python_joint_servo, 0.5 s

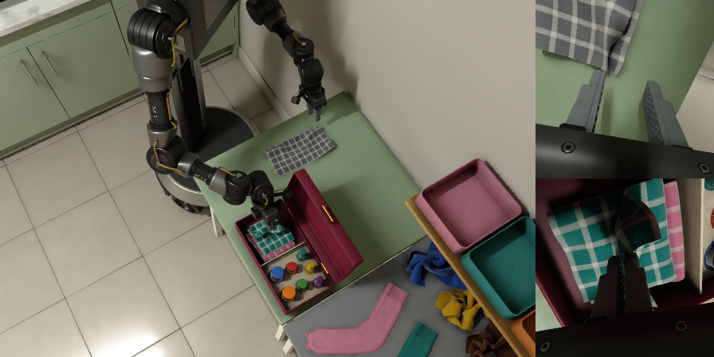R joints 10 26 -11 83 -39 -67 -9, 510 -400 67, 30 -18 -94, 80 -49 35, 4. L joints 6 2 -26 88 -21 -74 -74, 457 67 62, 26 -16 -95, -81 49 -31, 36. Torso joints 944. Base. Camera 714 -936 1753, -16 37 -91, 89 46 3
right.servo_j([0.178, 0.459, -0.188, 1.443, -0.674, -1.176, -0.156])
right.gripper.move(0.004)
left.servo_j([0.108, 0.027, -0.451, 1.543, -0.371, -1.295, -1.285])
left.gripper.move(0.036)
torso.move(0.944)
base.move(0.000, 0.000, 0.000)

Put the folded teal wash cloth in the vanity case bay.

right.servo_j([0.173, 0.458, -0.199, 1.428, -0.664, -1.166, -0.158])
right.gripper.move(0.002)
